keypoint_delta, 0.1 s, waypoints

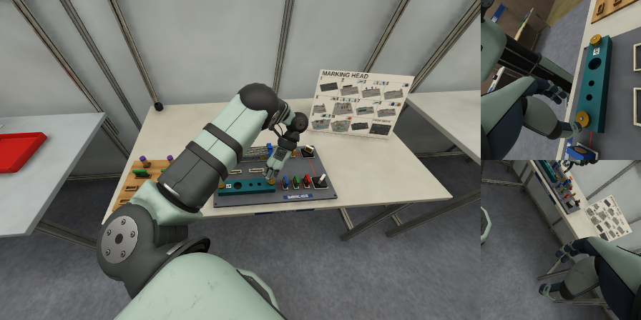R 540 474 -179, 0 100 1, -25 -1 97, 51, tips 12 8 104, 20 71 105, 5 71 105, -8 34 56. L 112 539 370, -1 100 0, 58 0 82, 45, tips 13 -10 104, 20 -68 105, 5 -68 105, -8 -34 55. Base. Head 40 52. Camera 655, 0 78 62, 100 1 0

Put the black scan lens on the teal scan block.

R498498507500500502502501493t500499500i500500500m500500500r500500500 L497503505503499504499499496t500501500m500501500r500500499 B526548533 E498500
